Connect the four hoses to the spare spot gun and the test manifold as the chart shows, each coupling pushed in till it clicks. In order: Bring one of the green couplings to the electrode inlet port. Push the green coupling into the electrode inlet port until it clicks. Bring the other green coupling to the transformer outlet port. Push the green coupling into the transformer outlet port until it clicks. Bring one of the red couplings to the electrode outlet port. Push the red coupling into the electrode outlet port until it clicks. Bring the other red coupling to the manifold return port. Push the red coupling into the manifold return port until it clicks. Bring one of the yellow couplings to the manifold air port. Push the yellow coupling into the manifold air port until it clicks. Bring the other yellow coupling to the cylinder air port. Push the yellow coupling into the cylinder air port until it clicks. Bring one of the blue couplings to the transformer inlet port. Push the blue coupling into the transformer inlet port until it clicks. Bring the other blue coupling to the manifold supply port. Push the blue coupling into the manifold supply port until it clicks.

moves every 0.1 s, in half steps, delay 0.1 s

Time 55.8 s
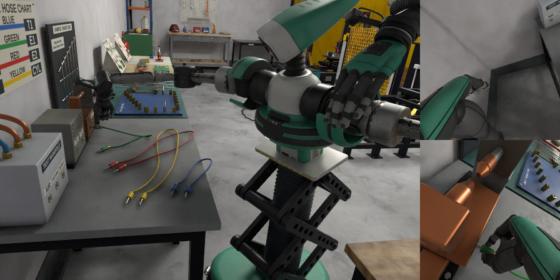C522 R384614562485596477484521596003t514533624i516556626m506545562r490543556l478542550e474561581 L565538387500600500581500558096t515512623i521394624m504394625r487393622l472396602e642552392

R489500496
R489500496
R489500496
R489500496
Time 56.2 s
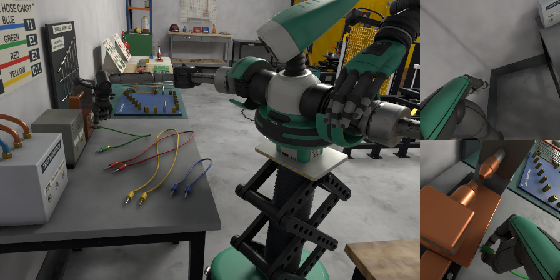C522 R383614561484596477483521596003t515533624i516556626m506545563r490543556l478542550e474561580 L565538387500600500581500558096t515512623i521394624m504394625r487393622l472396602e642552392

R489502496
R489502496
R487502498
R486502496
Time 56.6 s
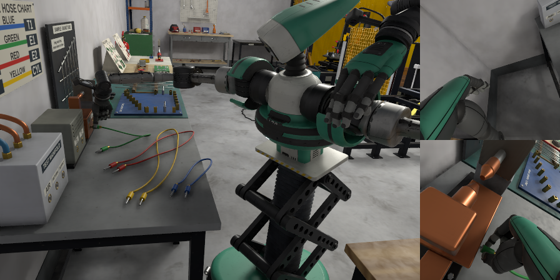C522 R382614561485596477483521596003t514533624i516557626m506546563r490543556l478542550e474562580 L566538387500600500582500558096t515512623i521394624m504394625r487393622l472396602e642552392

R483502496
R483502496
R497504500500500500500
Rt506533485i507466481
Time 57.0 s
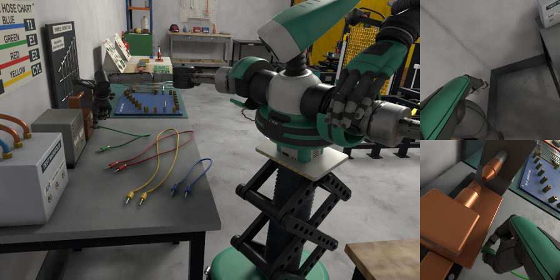C522 R382614561485596477483521596003t513533624i516557626m506546563r490543556l478542550e473562579 L566538387500600500582500558096t515512623i521394624m504394625r487393622l472396602e642552392

hold
R496502498
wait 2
Rt506536482i508463478
R493502498499500501500t507541478i509459473
R490502498499502501500t507542477
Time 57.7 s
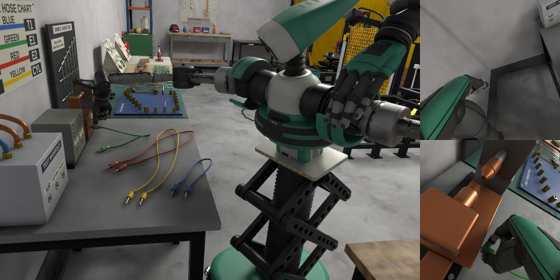C522 R382614561485596477484521597003t513533624i516556626m506546563r490543556l478542550e473562579 L565538387500600500581500558096t515512623i521394624m504394625r487393622l472396602e642552392

R489502496500504503500i509458472
R489502496500504503500i510458472
hold
R487502498500500500500
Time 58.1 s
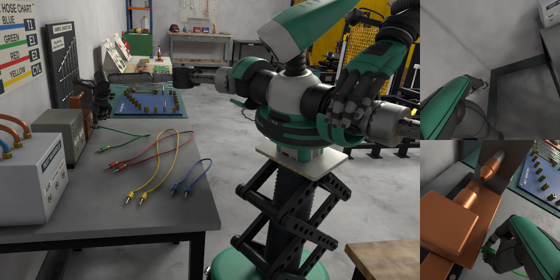C522 R382614561484596477486521597002t512534624i516557626m506546563r490543556l478542550e473562578 L566538387500600500581500558096t515512623i521394624m504394625r487393622l472396602e642552392

hold
R487502498
hold
R486502499
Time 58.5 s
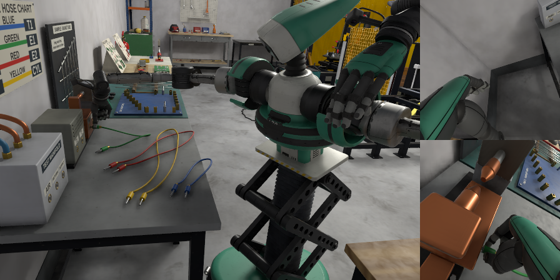C522 R382614561484596477487521597002t511534624i516557626m506546563r490543556l478542550e472562578 L566538387500600500581500558096t515512623i521394624m504394625r487393622l472396602e642552392

hold
hold
R487504498
hold
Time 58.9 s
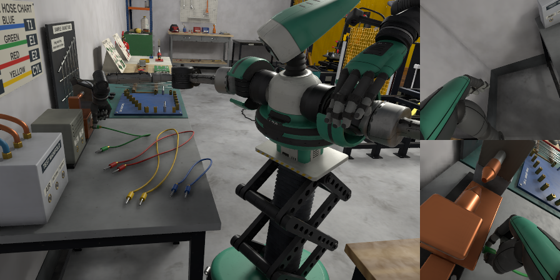C522 R381614561484596477487521597002t510534623i516557626m506546563r490543556l478542550e472562577 L566538387500600500581500558096t515512623i521394624m504394625r487393622l472396602e642552392

R485502498
hold
R487504498
hold
hold
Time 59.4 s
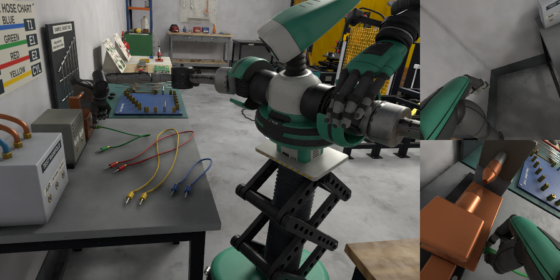C522 R381614561484596477487521597002t509534623i516557626m506546563r490543556l478542550e472562577 L566538387500600500581500558096t515512623i521394624m504394625r487393622l472396602e642552392

R489504496499500501500t511539480i509460475
R487504498499502501500t511537481i508461476
R487504498500504503500
R488504495500506503500t511536482i508463478
